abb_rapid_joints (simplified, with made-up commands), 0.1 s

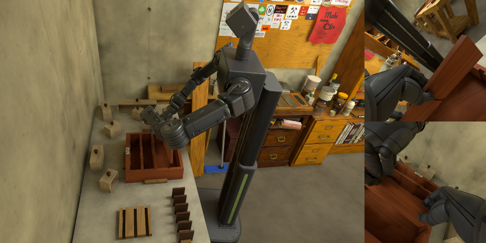R joints 27 39 -69 118 12 -59 68, 394 -36 137, -6 25 -97, 97 24 0, 7, tips 13 29 105, 19 49 105, 6 49 105, -8 34 52, -17 33 47. L joints 66 31 -97 93 106 -81 -110, 360 80 165, -1 -5 -100, 97 22 -2, 7, tips 15 -26 105, 22 -45 105, 5 -46 106, -8 -36 47, -19 -35 42. Torso joints 941. Base. Camera 338 1079 1068, -3 -79 -61, -100 -2 9
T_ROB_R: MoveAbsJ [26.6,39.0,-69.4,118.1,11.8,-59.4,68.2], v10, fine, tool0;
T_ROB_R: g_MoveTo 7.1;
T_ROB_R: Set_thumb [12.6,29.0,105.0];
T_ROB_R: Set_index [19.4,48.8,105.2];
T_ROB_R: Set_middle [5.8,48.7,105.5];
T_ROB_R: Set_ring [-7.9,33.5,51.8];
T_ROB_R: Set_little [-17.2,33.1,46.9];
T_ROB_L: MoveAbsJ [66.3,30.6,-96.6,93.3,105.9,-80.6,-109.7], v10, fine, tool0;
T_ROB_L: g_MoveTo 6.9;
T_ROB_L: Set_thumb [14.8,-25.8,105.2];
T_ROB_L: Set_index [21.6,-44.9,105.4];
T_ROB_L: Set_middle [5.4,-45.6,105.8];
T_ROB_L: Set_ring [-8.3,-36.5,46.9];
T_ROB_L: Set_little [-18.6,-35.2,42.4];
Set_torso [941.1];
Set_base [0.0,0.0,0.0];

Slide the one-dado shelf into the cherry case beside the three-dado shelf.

T_ROB_R: MoveAbsJ [28.2,37.9,-69.7,120.6,11.5,-65.4,67.6], v100, fine, tool0;
T_ROB_R: g_MoveTo 0.0;
T_ROB_R: Set_thumb [14.6,46.1,98.6];
T_ROB_R: Set_index [18.3,42.0,102.7];
T_ROB_R: Set_middle [4.9,39.9,101.4];
T_ROB_R: Set_ring [-8.0,33.6,50.9];
T_ROB_R: Set_little [-16.9,33.0,46.5];
T_ROB_L: MoveAbsJ [66.9,33.2,-96.3,95.5,107.7,-79.3,-112.1], v150, fine, tool0;
T_ROB_L: g_MoveTo 0.0;
T_ROB_L: Set_thumb [14.9,-45.8,98.2];
T_ROB_L: Set_index [16.7,-32.8,99.7];
T_ROB_L: Set_middle [5.0,-40.2,103.0];
T_ROB_L: Set_ring [-8.4,-36.2,46.8];
T_ROB_L: Set_little [-18.1,-35.4,43.2];
Set_base [-0.2,0.0,0.0];
